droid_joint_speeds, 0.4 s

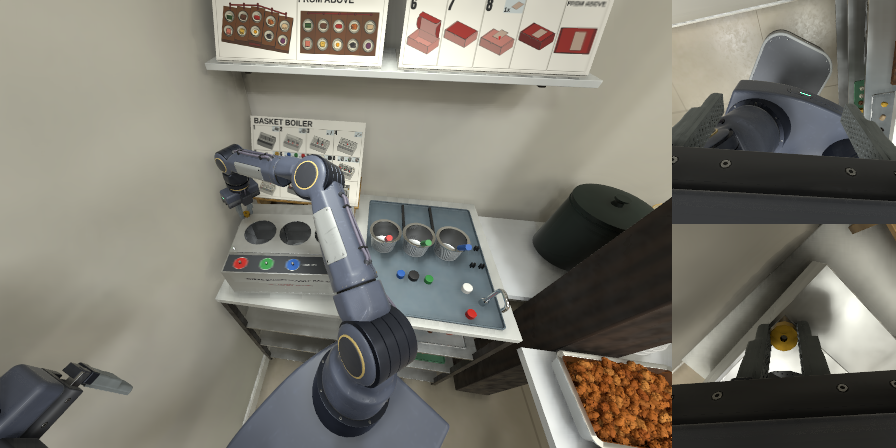R joints 16 59 29 49 -43 73 10, 665 -276 158, 10 5 -99, -2 -100 -6, 24. L joints -42 -12 -4 113 -16 91 60, 251 157 381, 0 0 -100, 34 -94 0, 110. Torso joints 592. Base. Head -47 48. Camera 27 -58 764, 45 -49 -75, -73 -68 0

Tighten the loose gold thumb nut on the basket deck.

[-0.09, -0.04, -0.24, 0.02, 0.20, -0.07, 2.03, 0.65, 0.00, 0.00, 0.00, 0.01, 0.00, -0.01, 0.00, 0.00, 0.002, 0.000, 0.000, 0.000, 0.00, 0.00]
